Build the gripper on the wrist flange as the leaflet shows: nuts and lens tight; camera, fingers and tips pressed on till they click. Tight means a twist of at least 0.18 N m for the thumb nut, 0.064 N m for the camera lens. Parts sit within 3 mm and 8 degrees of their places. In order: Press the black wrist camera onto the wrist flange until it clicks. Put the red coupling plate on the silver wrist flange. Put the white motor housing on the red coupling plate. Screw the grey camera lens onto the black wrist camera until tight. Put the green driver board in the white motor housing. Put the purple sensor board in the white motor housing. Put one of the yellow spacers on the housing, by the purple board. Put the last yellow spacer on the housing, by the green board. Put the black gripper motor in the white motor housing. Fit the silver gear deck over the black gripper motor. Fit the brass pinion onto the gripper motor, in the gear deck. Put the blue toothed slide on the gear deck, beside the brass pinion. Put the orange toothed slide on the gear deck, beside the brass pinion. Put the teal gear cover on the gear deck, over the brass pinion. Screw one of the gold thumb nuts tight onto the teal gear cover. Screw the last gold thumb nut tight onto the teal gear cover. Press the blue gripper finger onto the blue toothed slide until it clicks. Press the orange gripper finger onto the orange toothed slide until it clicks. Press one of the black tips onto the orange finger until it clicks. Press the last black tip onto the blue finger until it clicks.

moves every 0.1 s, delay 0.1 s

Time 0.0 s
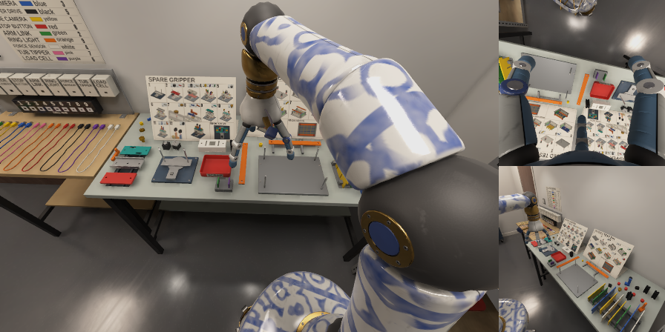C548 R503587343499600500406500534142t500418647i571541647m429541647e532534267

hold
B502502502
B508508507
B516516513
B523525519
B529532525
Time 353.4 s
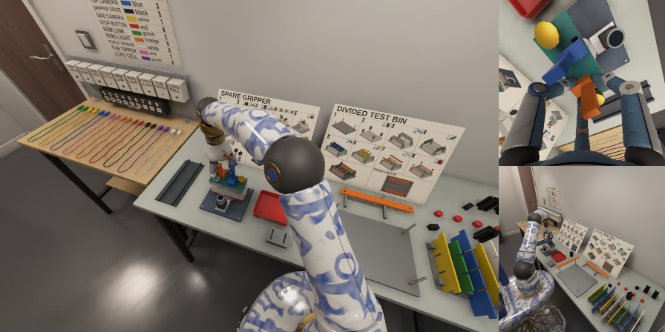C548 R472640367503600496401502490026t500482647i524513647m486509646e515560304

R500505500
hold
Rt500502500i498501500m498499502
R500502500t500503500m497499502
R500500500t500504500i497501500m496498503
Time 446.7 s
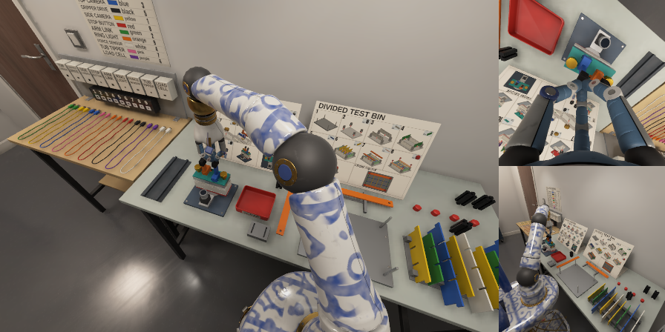C548 R468619366500600500407500536000t500494647i505503647m495503647e519557302

Rt500524484i469482473m531482473
R500502500
R500504500t500523484
R500504500
R501504500
R501504499
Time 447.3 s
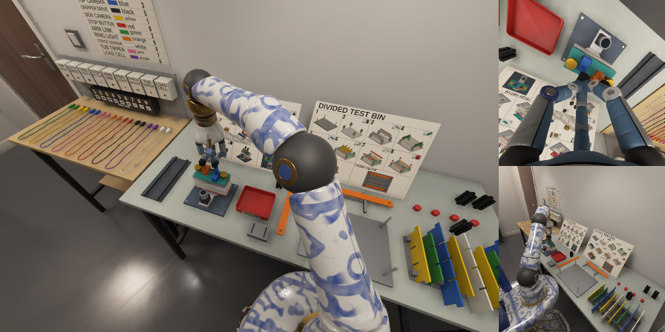C548 R468621366500600500407500536000t500494646i505503647m495503647e519557302

R500505499499500499500
R500506500
R500507500
R501508500
R501507500
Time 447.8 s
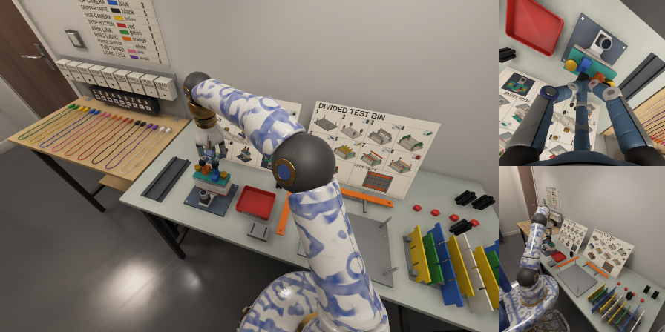C548 R468622366500600500407500536000t500494646i505503647m495503647e518558302

hold
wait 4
R500503500
R500499500
R501493499
R501488499
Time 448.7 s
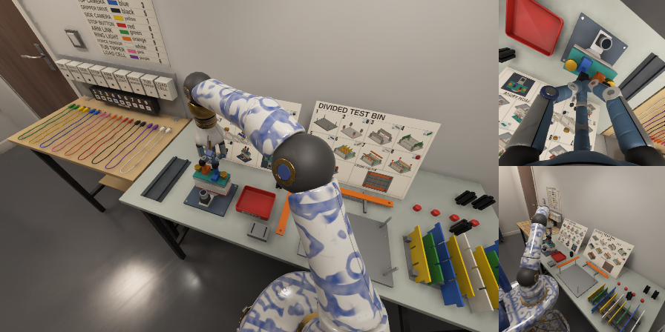C548 R468622366500600500407501536000t500494646i505503647m495503647e518558302

R500491499
hold
hold
hold
R507500498
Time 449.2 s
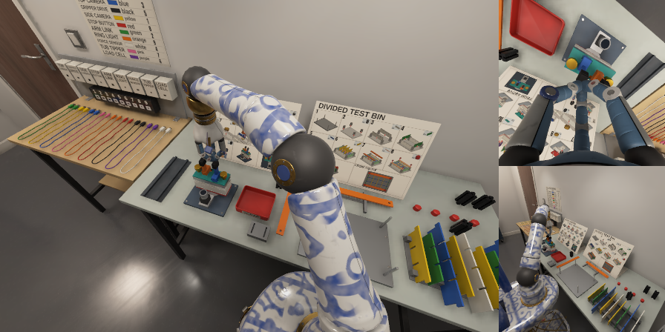C548 R468619366501600499407501536000t500494646i505503647m495503647e518558302

R514500496500499500500e515490496
R516502495e516489495
R513506496e512492494
R507511497
R502513499500499501500
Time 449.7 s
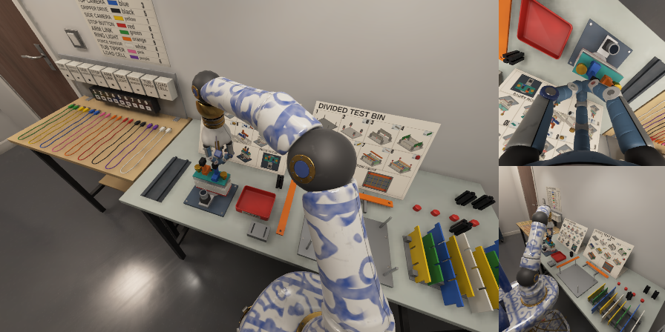C548 R474621364500600500406501535000t500494646i505503647m495503647e524553300

R499511501
R497507501500500500500
R495503501
R495501502
hold
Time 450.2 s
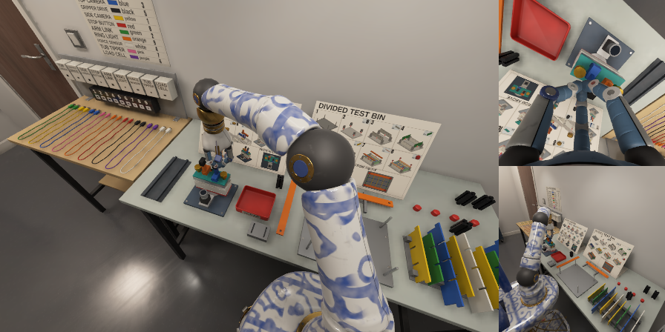C548 R473625364500600500406500534000t500494646i505503647m495503647e524554301

hold
hold
hold
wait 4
R499500500
hold
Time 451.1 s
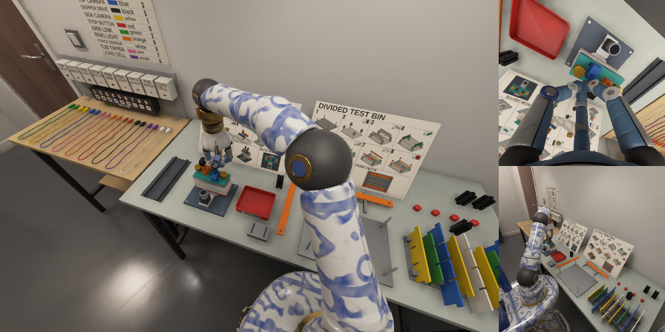C548 R472625364500600500406500534000t500494646i505503647m495503647e523555301

hold
hold
hold
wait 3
R503493499
R506487498
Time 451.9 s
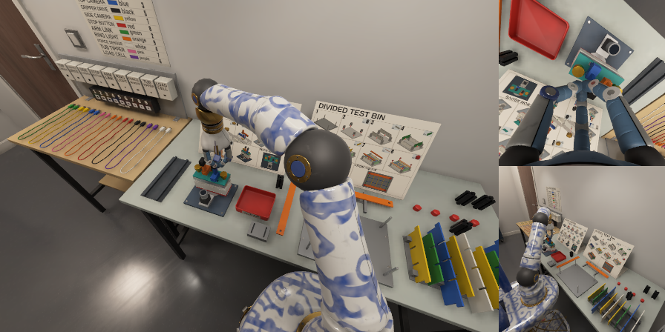C548 R472625364500600500406500534000t500494646i505503647m495503647e523555301

R505484498
R502484499
R500490500
R500496500
hold
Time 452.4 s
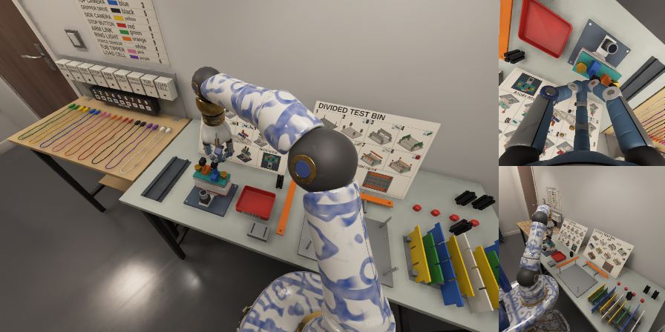C548 R474618364500600500406500534000t500494646i505503647m495503647e524553300

hold
R495500501500508500500t500519486i474485477m527485477
R489501503501516500500t500502495i492495491m509495491
R488501504501519500500t500485500i514508499m486508499
R491500503500520500500t500481500i520513500m480512500
R492500502500520501500t500478502i521513502m479513502
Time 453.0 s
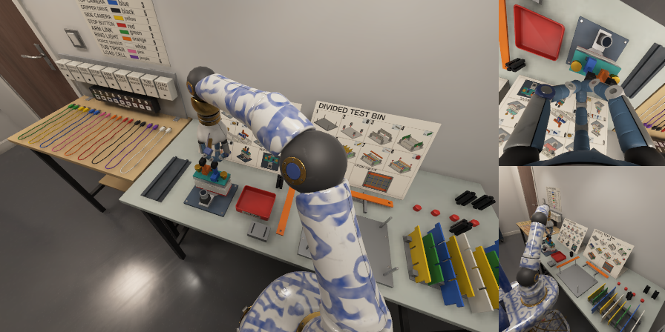C548 R470619365500600500414500552001t500490644i507503644m493503645e520555301

R492500502500520501500
R492500502500521500500
R492500503501521500500
R492500502501520500500
R492500502500520500500
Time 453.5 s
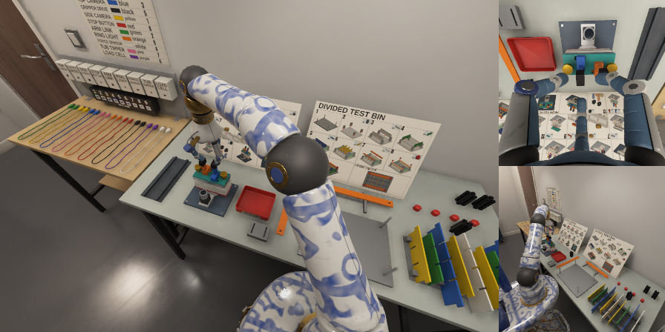C548 R466619366500600500441500580048t500468646i528516646m472516647e516558302

R492501502500520500500
R492500503501520501500
R490500503501519501500
R488500503500516500500
R491501502500509500500
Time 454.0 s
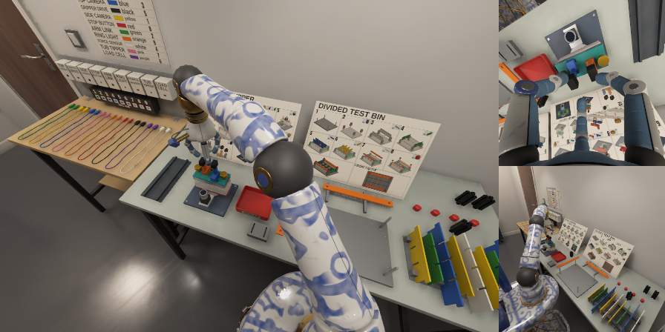C548 R461619368500600500475500597049t500468646i528516646m472516647e510562303

hold
hold
R500499500500500500500
hold
hold
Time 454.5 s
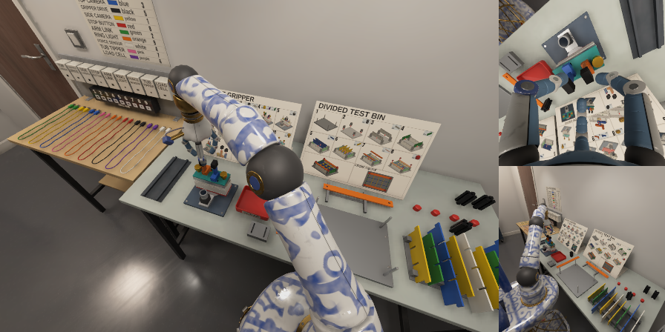C548 R459619368500600500483500598049t500468646i528516646m472516647e508565304

hold
R501507500
R501513500
R500515500
R500514500
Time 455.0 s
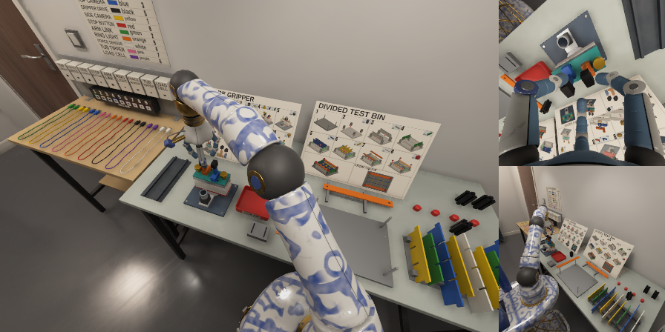C548 R459623368500600500483500599049t500468646i528516646m472516647e509565304

R502510500
R503505499
R504502499
R505500499
hold
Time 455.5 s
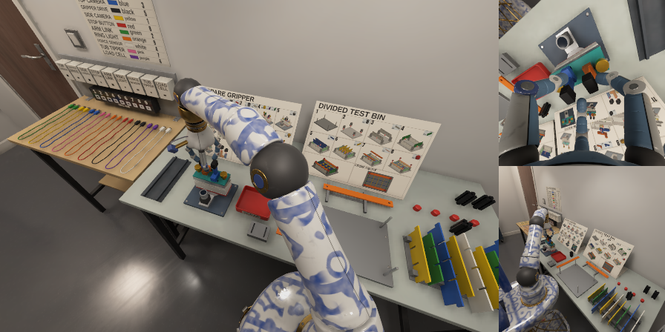C548 R460627368500600500483500599049t500468646i528516646m472516647e510563304

R501499499
hold
hold
R500500500
hold
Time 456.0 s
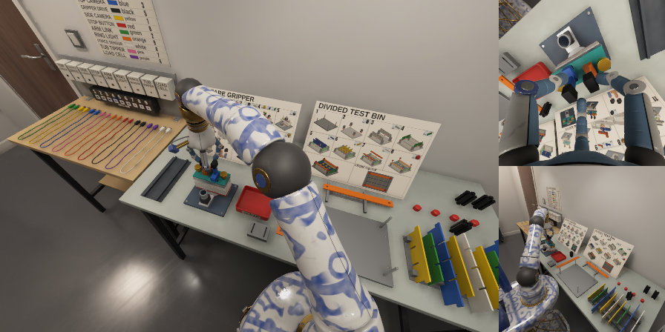C548 R461627368500600500483500599049t500468646i528516646m472516647e511563303

hold
hold
hold
hold
R498495501t500497500i502501500m497502500
R496489501t500491500i507504500m493505500
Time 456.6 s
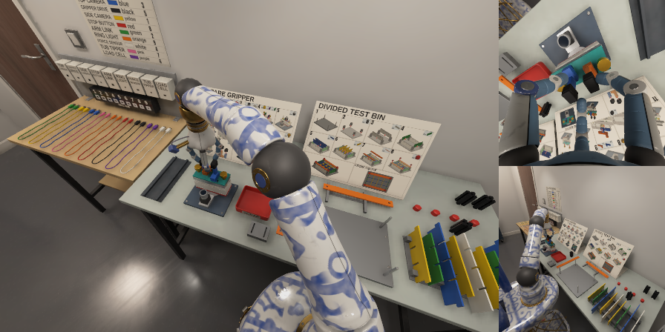C548 R461627368500600500483500599049t500468646i528516646m472516647e511563303

R496479500t500488500i511506500m490506500
R498470497m492505500
R495465487i505503500
R492465476
R491470473
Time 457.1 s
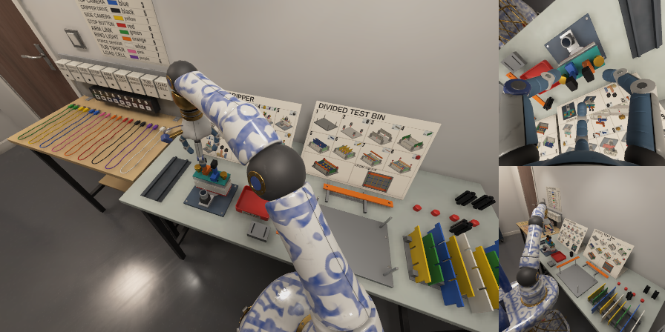C548 R458612364500600500483500598073t500455646i539522646m462522647e508561300

R492477477
R495488487
R499496495
hold
hold
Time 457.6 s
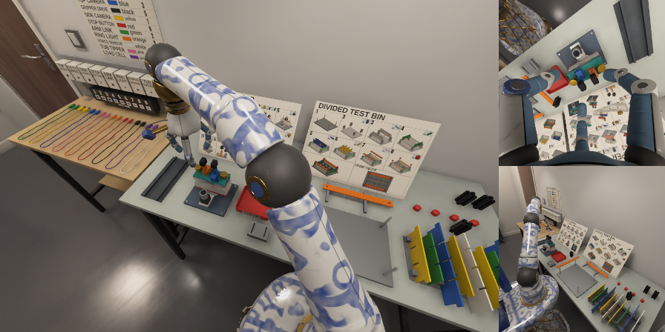C548 R455604356500600500483500598074t500455646i539522646m462522647e508557296

hold
hold
hold
hold
hold
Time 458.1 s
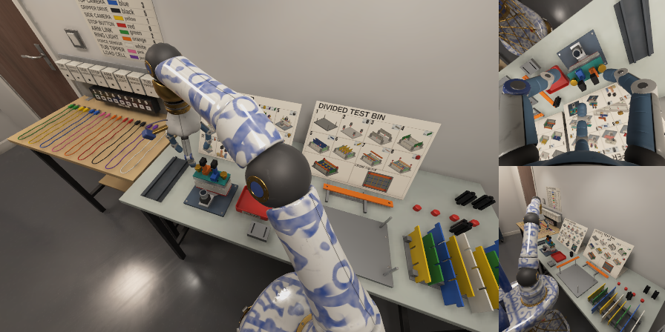C548 R455604356500600500483500598074t500455646i539522646m462522647e508557297

hold
hold
hold
hold
hold
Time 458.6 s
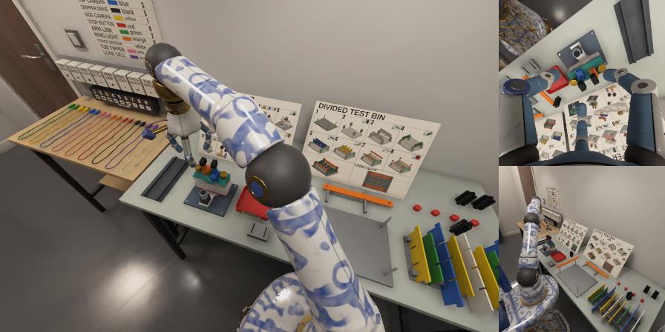C548 R455604356500600500483500598074t500455646i539522646m462522647e508557297

done
